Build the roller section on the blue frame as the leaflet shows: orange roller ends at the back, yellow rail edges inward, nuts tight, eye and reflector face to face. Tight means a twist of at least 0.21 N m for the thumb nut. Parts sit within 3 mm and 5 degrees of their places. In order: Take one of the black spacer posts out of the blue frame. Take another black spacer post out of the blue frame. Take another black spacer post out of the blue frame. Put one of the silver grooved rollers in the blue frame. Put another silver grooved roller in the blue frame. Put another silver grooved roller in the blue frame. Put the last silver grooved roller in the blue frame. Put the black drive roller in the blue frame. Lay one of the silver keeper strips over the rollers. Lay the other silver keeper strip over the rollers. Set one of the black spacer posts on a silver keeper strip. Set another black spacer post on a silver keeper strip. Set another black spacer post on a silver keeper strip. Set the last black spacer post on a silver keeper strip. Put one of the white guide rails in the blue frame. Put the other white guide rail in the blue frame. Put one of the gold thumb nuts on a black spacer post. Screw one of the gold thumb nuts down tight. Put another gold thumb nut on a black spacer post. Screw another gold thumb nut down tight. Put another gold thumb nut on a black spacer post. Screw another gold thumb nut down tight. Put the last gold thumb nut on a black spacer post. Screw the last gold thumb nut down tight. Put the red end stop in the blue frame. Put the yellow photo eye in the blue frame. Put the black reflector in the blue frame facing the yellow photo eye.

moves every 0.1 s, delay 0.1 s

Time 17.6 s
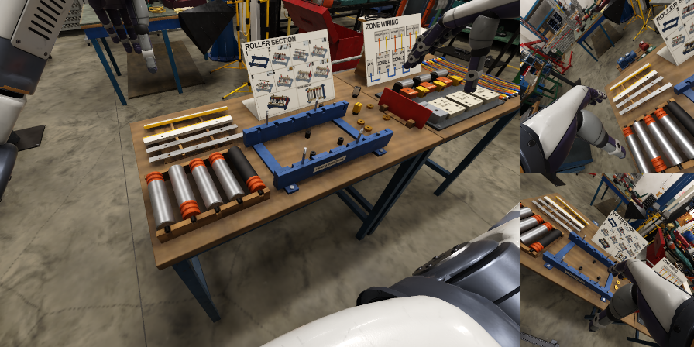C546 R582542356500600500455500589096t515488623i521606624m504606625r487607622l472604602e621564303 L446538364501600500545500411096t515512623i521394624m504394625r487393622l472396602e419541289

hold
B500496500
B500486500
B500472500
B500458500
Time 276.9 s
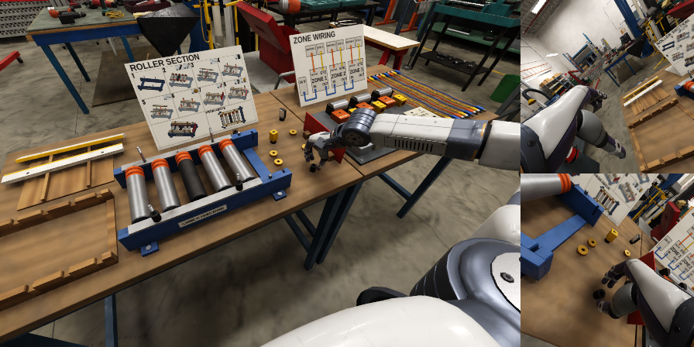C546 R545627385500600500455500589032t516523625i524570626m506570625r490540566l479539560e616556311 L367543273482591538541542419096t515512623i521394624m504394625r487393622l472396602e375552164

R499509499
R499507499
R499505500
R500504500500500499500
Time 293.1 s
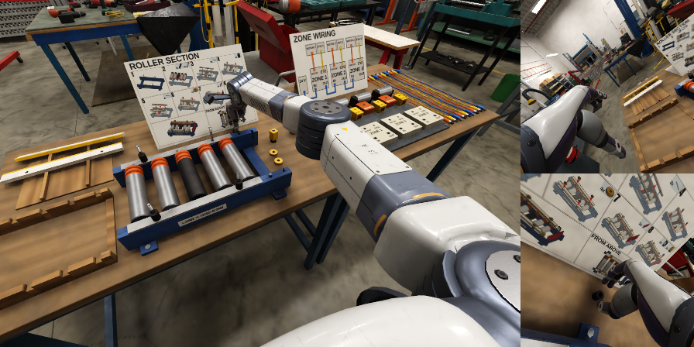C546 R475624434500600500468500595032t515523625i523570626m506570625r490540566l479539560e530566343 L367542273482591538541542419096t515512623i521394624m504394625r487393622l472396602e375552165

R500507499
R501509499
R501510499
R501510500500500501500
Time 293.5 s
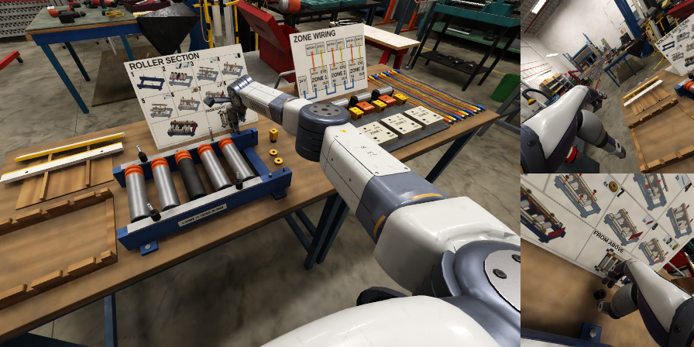C546 R475627433500600500468500595032t515523625i523570626m506570625r490540566l479539560e530567343 L367542273482591538541542419096t515512623i521394624m504394625r487393622l472396602e375552165

R500509500
R501508500
R500506500
R500504500
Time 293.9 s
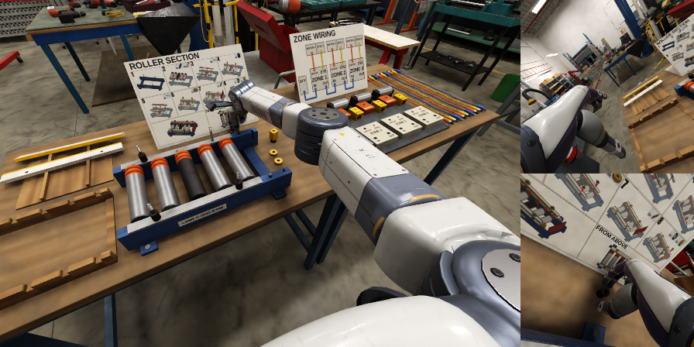C546 R475630433499600500468500595032t515523625i523570626m506570625r490540566l479539560e530569343 L367542273482591538541542419096t515512623i521394624m504394625r487393622l472396602e375552165

R500502500
hold
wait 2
Rt500506500i500494500m500495500
hold
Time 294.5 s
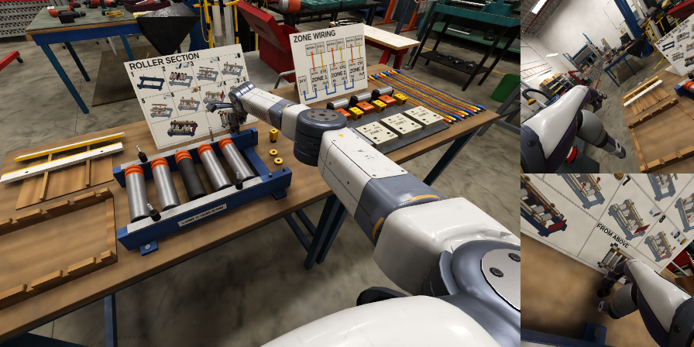C546 R475631433499600500468500595032t515523625i523570626m506570625r490540566l479539560e529569342 L367542273482591538541542419096t515512623i521394624m504394625r487393622l472396602e375552165

Rt500506500i500494500m500494500
Rt500505500i500494500m500494500
Rt500505500i500494500m500494500
Rt500505500i500494500m500494500
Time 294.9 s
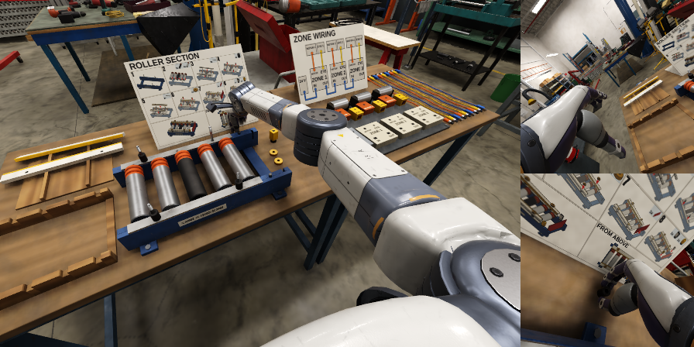C546 R475631433499600500468500595018t515530625i523563626m506563626r490540566l479539560e529569342 L367542273482591538541542419096t515512623i521394624m504394625r487393622l472396602e375552165

Rt500500499i500499500m500494500
Rt500505499i500497499m500498499
Rt501510497i499495498m500497498r500500498l500500498
Rt501512497r500500497
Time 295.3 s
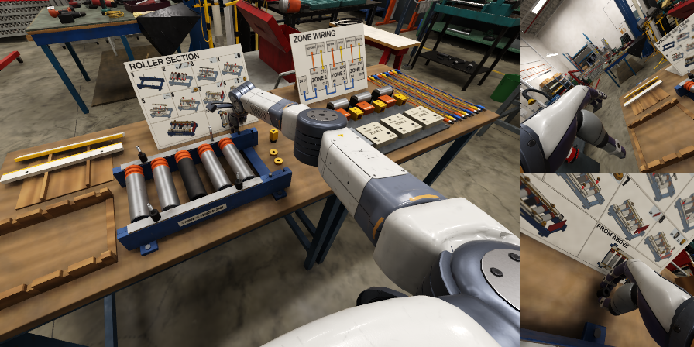C546 R475631433499600500468500595015t515530625i524560626m507559626r490540566l479539560e529569343 L367542273482591538541542419096t515512623i521394624m504394625r487393622l472396602e375552165

Rl501500497
Rm499496498r500500497
R500498500r500500497l501501497
R500495500i499495498
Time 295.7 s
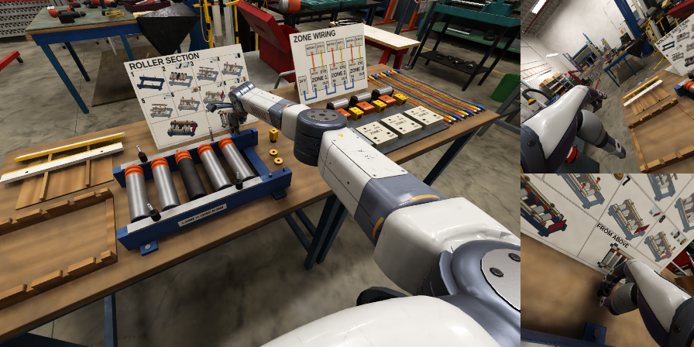C546 R475631433499600500468500595013t515532624i524560626m507560626r490540563l479539557e529569343 L367542273482591538541542419096t515512623i521394624m504394625r487393622l472396602e375552165

R500490500r500500497l500500498e505492503
R500486500i499494498l500500498
R500481499t501510497r500501497l500500498
R501476498l500501498
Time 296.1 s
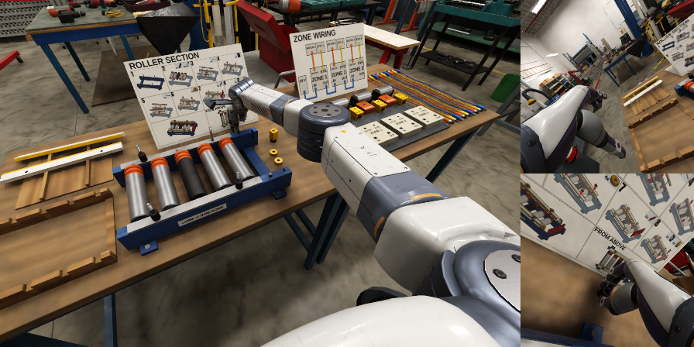C547 R475627433500600500468500595013t515532624i524560625m506560625r490540560l479540554e531566343 L367542273482591538541542419096t515512623i521394624m504394625r487393622l472396602e375552165

R501471496500499500500t501511497r500501498
R500465494500498500500m500495498r500501498l500501499
R498460493l500501499
R496459492499498500500r499501499e510477502
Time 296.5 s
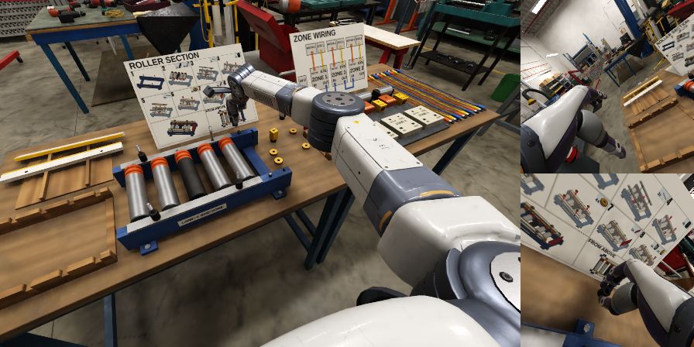C547 R476618432500600500468500595012t515532624i524560625m506560625r490541558l479541552e537561345 L367542273482591538541542419096t515512623i521394624m504394625r487393622l472396602e375552165

R494460490499497500500t501511497r499501499l500501499 Le500499499
R494463487500497499500
R492468480500497500500t501512497i499493498r500501499
R490476473500497500500
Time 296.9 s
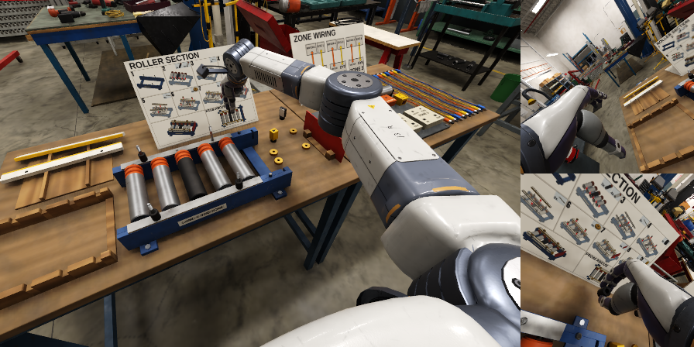C547 R474600428500600500464500593012t515532624i524560625m506560625r490542556l478542551e541552346 L367542273482591538541542419096t515512623i521394624m504394625r487393622l472396602e375552165

R486482468499496500500
R483490466499496500500
R482495466499496500500
R483498468500497500500
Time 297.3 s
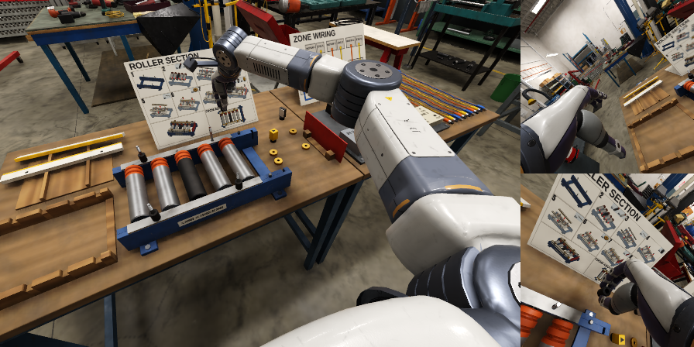C546 R468593416500600500460500591012t514533625i524560626m506560625r490543556l478542551e547548346 L367542273482591538541542419096t515512623i521394624m504394625r487393622l472396602e375552165

R484500471500497500500
R486503474
R489506480499498500500
R492508485
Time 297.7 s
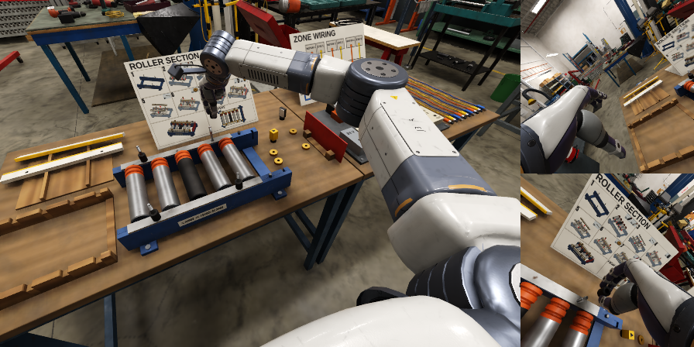C546 R462593404500600500456500590012t514533625i524560626m506560625r490543556l478542551e548548346 L367542273482591538541542419096t515512623i521394624m504394625r487393622l472396602e375552165

R495507491
R498506494
R499504497
hold
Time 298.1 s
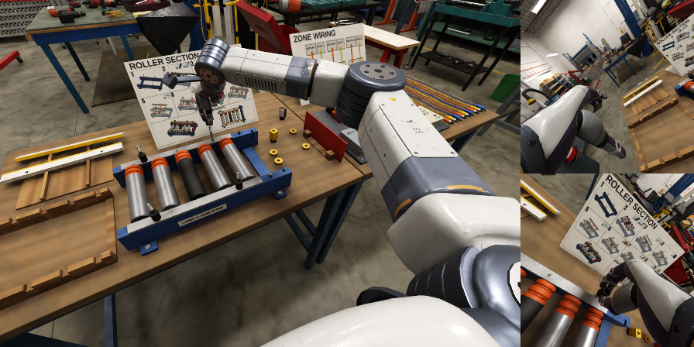C546 R460595400500600500455500589012t514533625i524560626m506560625r490543556l478542551e548549346 L367542273482591538541542419096t515512623i521394624m504394625r487393622l472396602e375552165

hold
hold
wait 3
Rt503512497i498493498
hold
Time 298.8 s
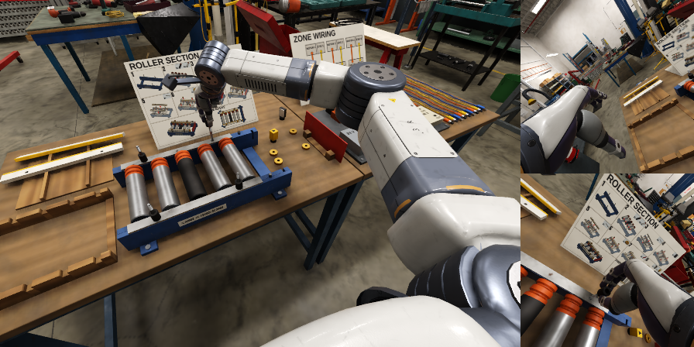C546 R460596399500600500455500589012t514533625i524560626m506560625r490543556l478542551e548550346 L367542273482591538541542419096t515512623i521394624m504394625r487393622l472396602e375552165

hold
R501500500
R501501500
R502502500
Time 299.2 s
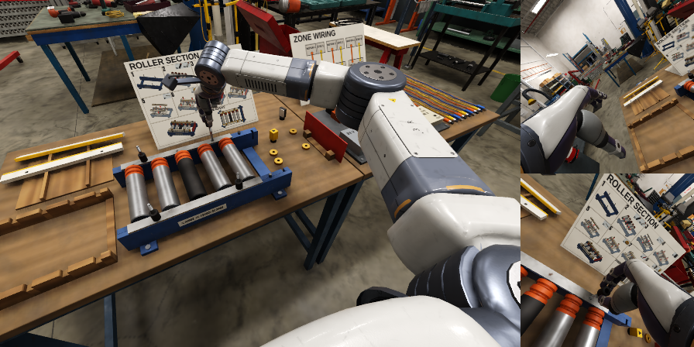C546 R460596399500600500455500589012t516533625i524560626m506560625r490543556l478542551e549550346 L367542273482591538541542419096t515512623i521394624m504394625r487393622l472396602e375552165

R501503500
R501503501t501512496
R500504501
R501504500
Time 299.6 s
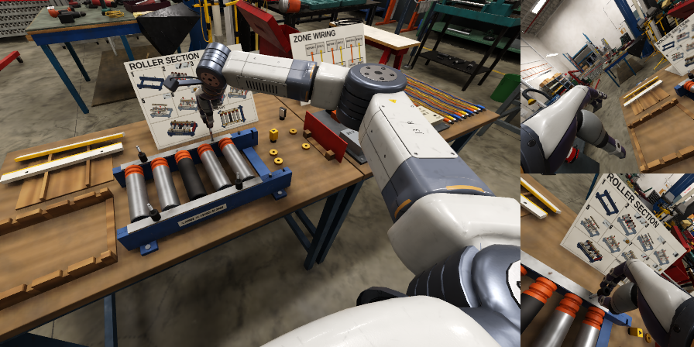C546 R460597400500600500455500589012t515533625i524560626m506560625r490543556l478542551e549550346 L367542273482591538541542419096t515512623i521394624m504394625r487393622l472396602e375552165

R501504500
R501503500
R500502500
hold
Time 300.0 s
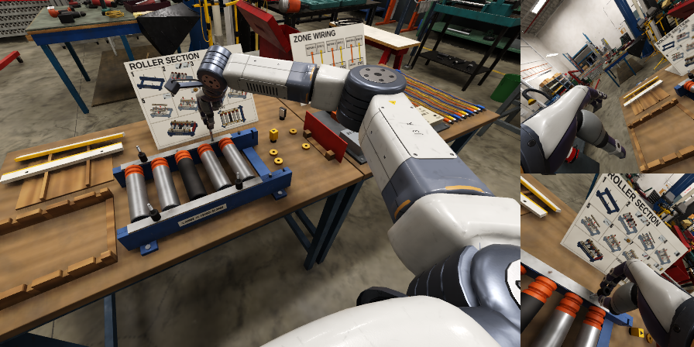C546 R460598400500600500455500589012t515533624i524560626m506560625r490543556l478542551e549551346 L367542273482591538541542419096t515512623i521394624m504394625r487393622l472396602e375552165

hold
hold
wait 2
Rt500511496
hold
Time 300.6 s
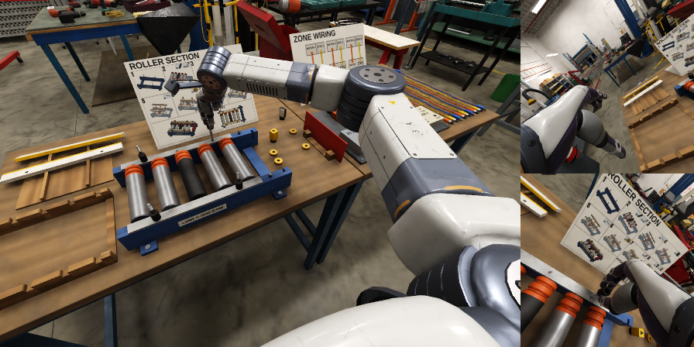C546 R460598400500600500455500589012t515533624i524560626m506560625r490543556l478542551e549551346 L367542273482591538541542419096t515512623i521394624m504394625r487393622l472396602e375552165

hold
R500502500
R500503499
R500504499
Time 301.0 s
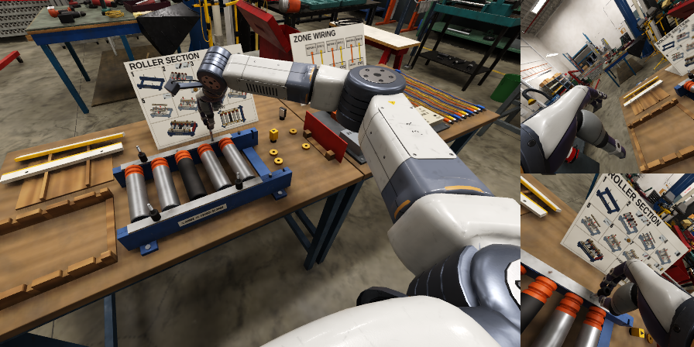C546 R460599400500600500455500589012t514533624i524560626m506560625r490543556l478542551e549551346 L367542273482591538541542419096t515512623i521394624m504394625r487393622l472396602e375552165

R500505500
R500507500
R500509501
R500510500e499501500
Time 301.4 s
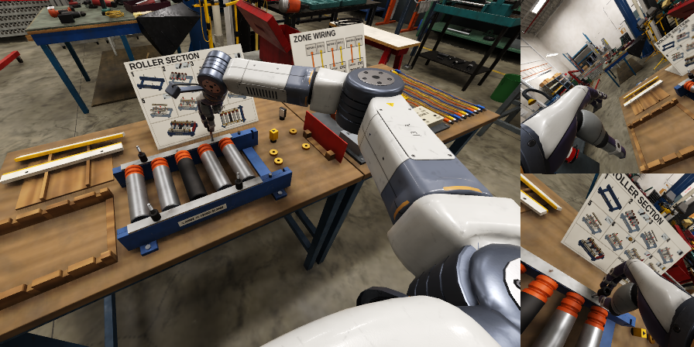C546 R460601399500600500455500589012t514533624i524560626m506560625r490543556l478542551e549552346 L367542273482591538541542419096t515512623i521394624m504394625r487393622l472396602e375552165

R500511500
R500511500
R500512500
R500512499
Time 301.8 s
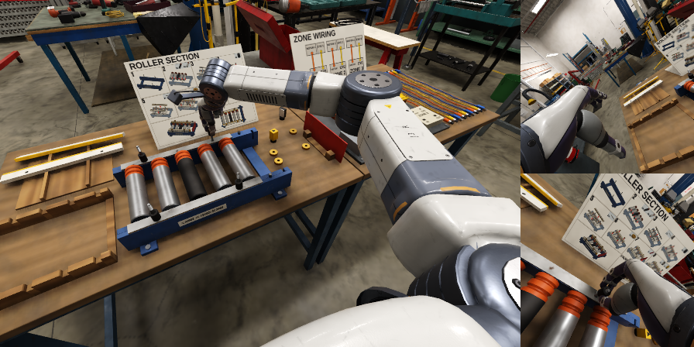C546 R460605400500600500455500589012t514533624i524560626m506560625r490543556l478542551e549553346 L367542273482591538541542419096t515512623i521394624m504394625r487393622l472396602e375552165

R500511499
R500508500
R500506501
R500505500
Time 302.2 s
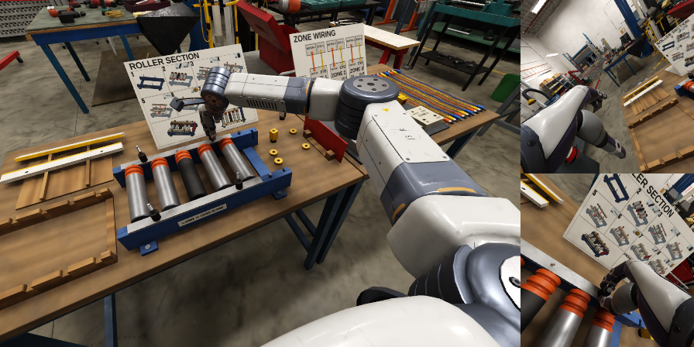C547 R460609399500600500455500589012t514533624i524560626m506560625r490543556l478542551e549555346 L367542273482591538541542419096t515512623i521394624m504394625r487393622l472396602e375552165

R499504499
hold
Rt502511497i498492497
R500500500
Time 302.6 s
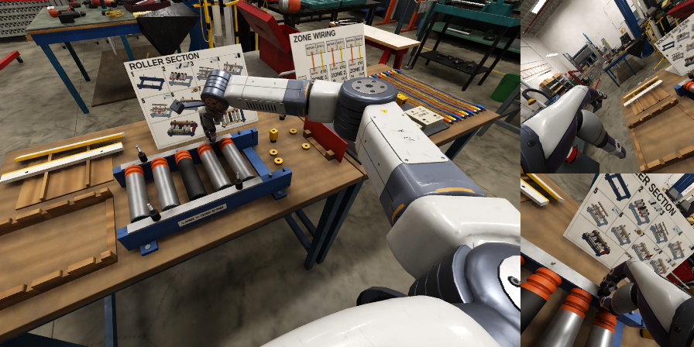C547 R460611399500600500455500589012t514533624i524560626m506560625r490543556l478542551e548556346 L367542273482591538541542419096t515512623i521394624m504394625r487393622l472396602e375552165

hold
hold
Rt501506499i499496499m500497499
Rt500501500i501500500m500501500
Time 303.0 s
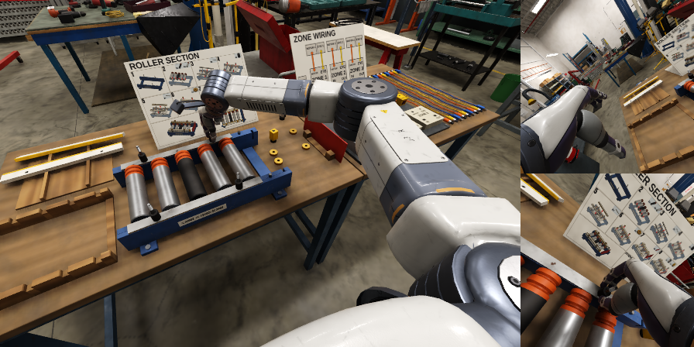C546 R460611399500600500455500589012t514532624i523560625m506559625r490543556l478542551e548556346 L367542273482591538541542419096t515512623i521394624m504394625r487393622l472396602e375552165

Rt500498500i500502500m500502500
Rt500496500i500504500m500505500
Rt500491500i500510500m500510500r500499502l500499501
Rt501492500i500509500r500497503l501497503
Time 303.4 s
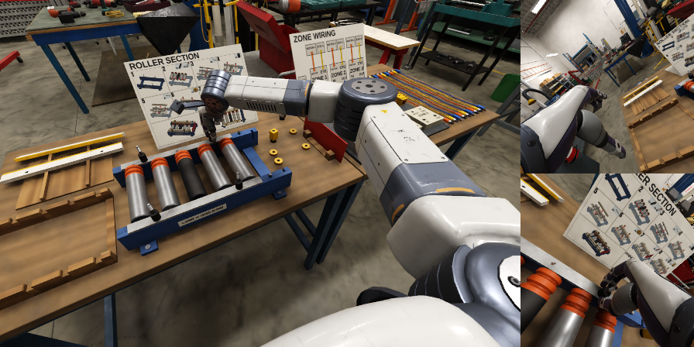C546 R460611399500600500455500589019t514529624i523563626m506563625r490543556l478542551e548556346 L367542273482591538541542419096t515512623i521394624m504394625r487393622l472396602e375552165

Rt501496500i500506500m500505500r500498506l500499504
Rr500499504l501498504
Rr500500503l500499506
Rr500500502
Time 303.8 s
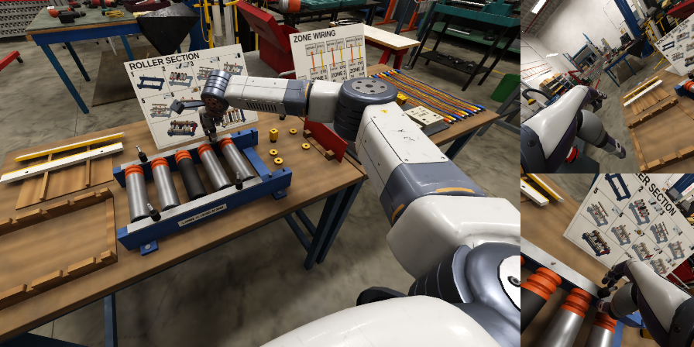C546 R460611399500600500455500589032t515523624i524570626m506570625r490540561l479540555e548556346 L367542273482591538541542419096t515512623i521394624m504394625r487393622l472396602e375552165

Rr500500502
Rr500500502
Rr500500502
Rr500500502
Rr500500502
R500499500
R500496500
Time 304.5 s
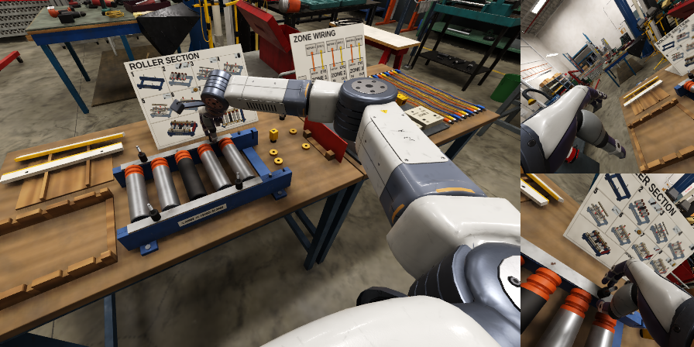C546 R460611399500600500455500589032t515523624i524570626m506570625r490540565l478539559e548556346 L367542273482591538541542419096t515512623i521394624m504394625r487393622l472396602e375552165

R500492500m500501500
R501487501
R501483501t500499500i500501500
R501478500
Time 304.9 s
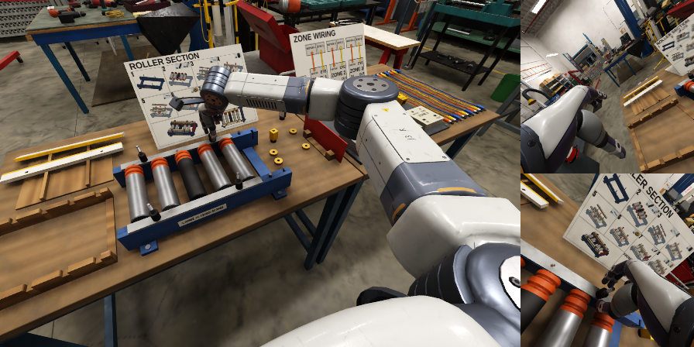C546 R460608400500600500455500589032t515523624i524570626m506571626r490540566l478539559e549555346 L367542273482591538541542419096t515512623i521394624m504394625r487393622l472396602e375552165

R499476499t500498500i500501500m500501500
R497474498i500501500e497485500
R494475496t500498500i500502500m500502500
R489477494
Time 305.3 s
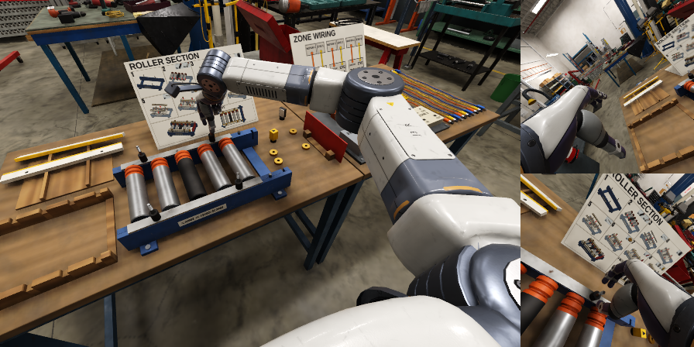C547 R460599399500600500455500589034t515522624i524571626m506572626r490540566l478539559e548551346 L367542273482591538541542419096t515512623i521394624m504394625r487393622l472396602e375552165

R485483492t500497500i500502500m500503500
R484486492t500498500i500502500
R487489493t500498500
R490490495
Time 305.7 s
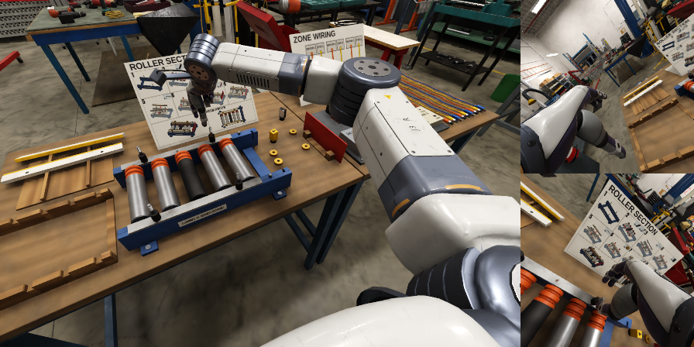C546 R455592397500600500455500589039t515520624i524574626m506574626r490540566l478539559e545547346 L367543273482591538541542419096t515512623i521394624m504394625r487393622l472396602e375552165

R493492496
R496495498
R498498499
hold
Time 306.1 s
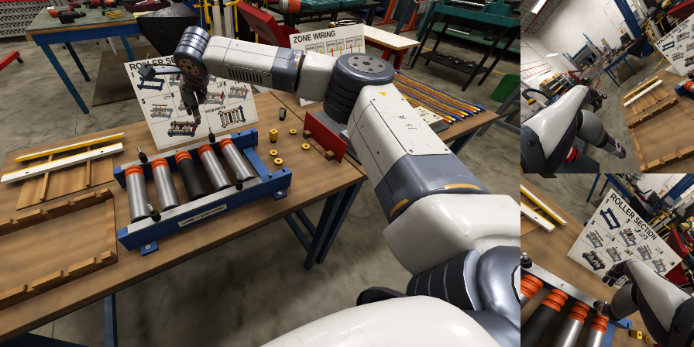C546 R451588395500600500455500589041t515519624i524575626m506575626r490540566l478539559e542546346 L367543273482591538541542419096t515512623i521394624m504394625r487393622l472396602e375552165

hold
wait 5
B500503500
B500512500
B500525499
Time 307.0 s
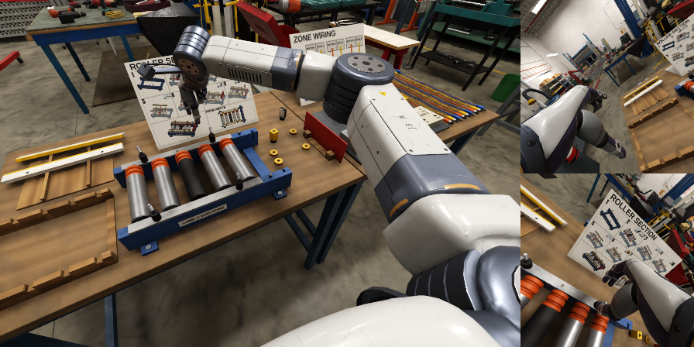C547 R451588395499600499455500589041t515519624i524575626m506575626r490540566l478539559e542546345 L367543273482591538541542419096t515512623i521394624m504394625r487393622l472396602e375552165

B500539499
B501550500
B501557500
B500562500
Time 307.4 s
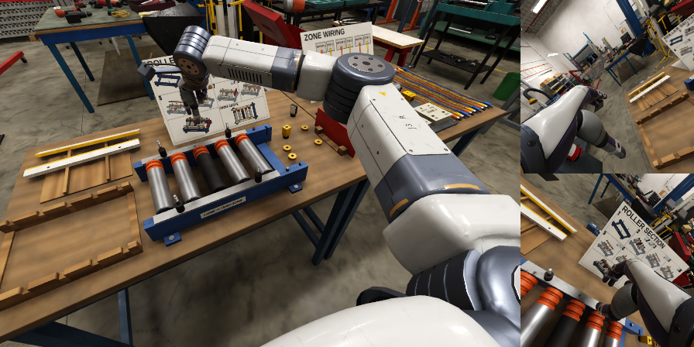C546 R451588395499600499455500589041t515519624i524575626m506575626r490540566l478539559e544546347 L367543273482591538541542419096t515512623i521394624m504394625r487393622l472396602e377552166

B500562499
B500559499
B500552499
R501501501 B500544500
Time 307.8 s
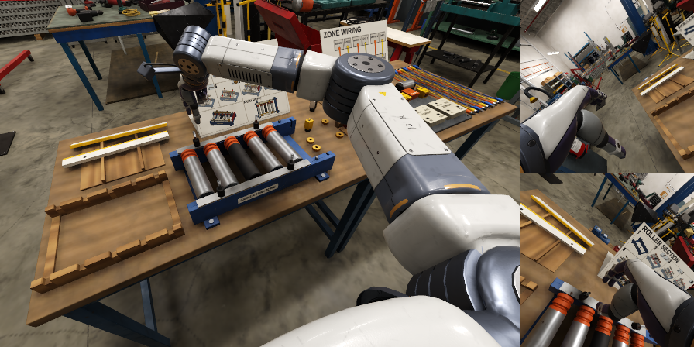C546 R451588395500600500455500589041t515519624i524575626m506575626r490540566l478539559e542546346 L367543273482591538541542419096t515512623i521394624m504394625r487393622l472396602e375552165

R502501501500500500500 B500532500
B500518500
B500505502
B500499510
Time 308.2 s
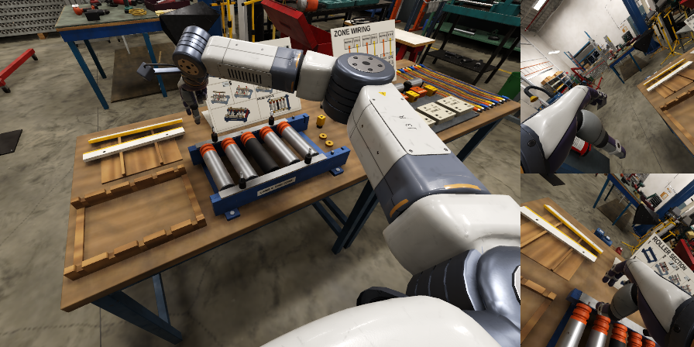C546 R452588395500600500455500589041t515519624i524575626m506575626r490540566l478539559e543546346 L367543273482591538541542419096t515512623i521394624m504394625r487393622l472396602e376552165

B500498521
R499500500 B500500534
B500501545
B500501556
